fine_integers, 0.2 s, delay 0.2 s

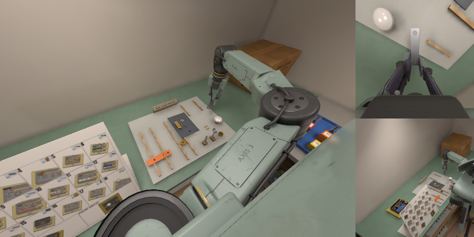R 610 -492 79, 1 -1 -100, 87 49 0, 17. Base. Head -30 48. Camera 224 -39 542, 58 -34 -74, -50 -87 0
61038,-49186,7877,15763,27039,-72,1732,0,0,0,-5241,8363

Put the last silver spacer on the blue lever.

62922,-42732,10398,11952,28962,-22,1198,-10,4,0,-5238,8363
